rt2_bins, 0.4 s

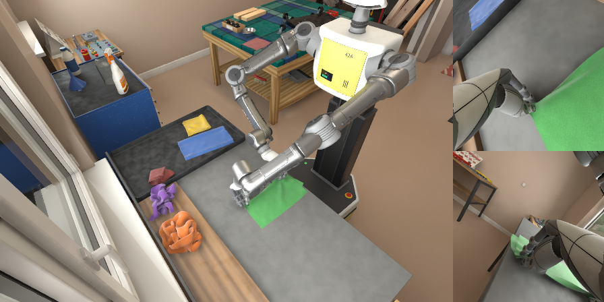R 485 66 22, 0 47 -88, -1 88 47, 0, tips 17 38 134, 26 50 134, 6 52 136, -11 52 131. L 726 70 22, 2 47 -88, -1 88 47, 0, tips 17 -43 135, 25 -56 136, 7 -55 135, -11 -52 132. Base. Camera 1138 607 1061, -37 -59 -72, -81 59 -7

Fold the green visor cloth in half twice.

0 140 124 130 126 128 128 255 127 119 133 129 131 130 128 130 130 128 128 128 139 126 128 125 112 119 255 128 128 128 128 128 128 128 128 128 128 128 128 128 128 128
